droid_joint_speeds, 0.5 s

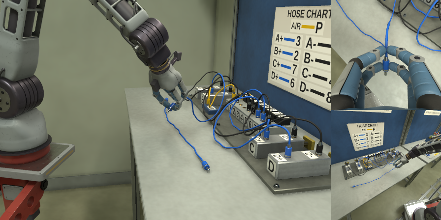R joints 95 13 120 48 50 -11, 411 -478 134, 55 -17 -81, -42 -91 -9, 0, tips 19 -6 147, 18 10 148, -18 12 146, -18 -13 145. Torso joints 330. Base. Camera -469 -620 402, 93 18 -32, 19 -98 0

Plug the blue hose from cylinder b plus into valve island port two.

[-0.18, 0.19, 0.32, 1.76, 0.36, -1.18, 1.00, 0.000, 0.000, 0.000, 0.000, 0.000, 0.000, 0.000, 0.000, 0.000, 0.000, 0.000, 0.000, 0.000, 0.000, 0.000, 0.000]
